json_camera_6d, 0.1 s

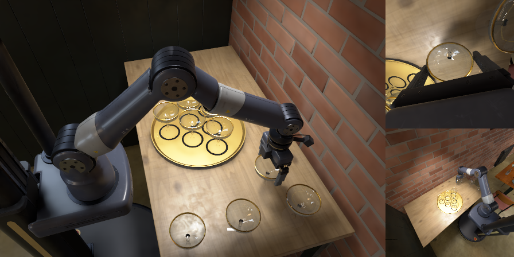R 250 125 927, -1 67 74, 26 72 -65, 110. Base. Camera 888, -1 -67 -74
{"arm": {"position": [0.250, 0.125, 0.927], "rotation": [0.965, -0.192, 0.180, 0.263, 0.717, -0.646], "gripper": 0.110}, "base": [0.000, 0.000, 0.000]}

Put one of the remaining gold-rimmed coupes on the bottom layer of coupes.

{"arm": {"position": [0.250, 0.127, 0.929], "rotation": [0.965, -0.192, 0.180, 0.263, 0.716, -0.646], "gripper": 0.110}, "base": [0.000, 0.000, 0.000]}
